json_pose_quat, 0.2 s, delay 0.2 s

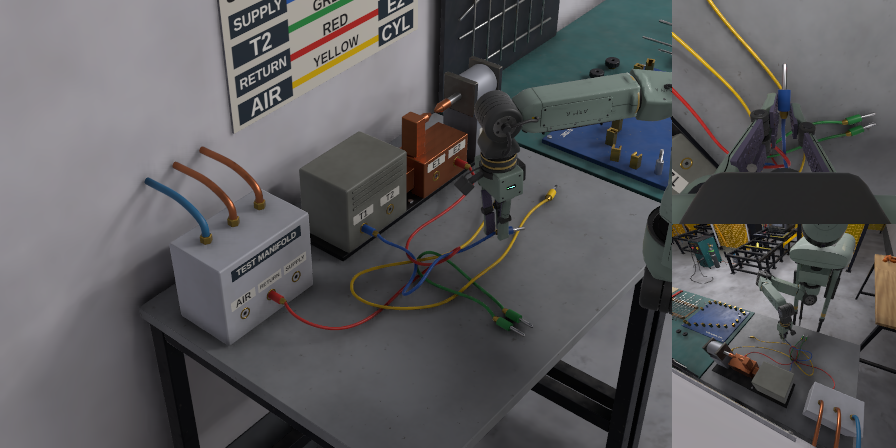R 597 -56 894, -3 -7 -100, -91 42 0, 14. Base. Camera -209 1254 2048, 55 -59 -60, -75 -66 -4
{"arm": {"position": [0.597, -0.056, 0.894], "rotation": [0.032, 0.538, -0.842, 0.022], "gripper": 0.014}, "base": [0.000, 0.000, 0.000]}

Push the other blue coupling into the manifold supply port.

{"arm": {"position": [0.600, -0.048, 0.901], "rotation": [0.032, 0.557, -0.830, 0.023], "gripper": 0.000}}
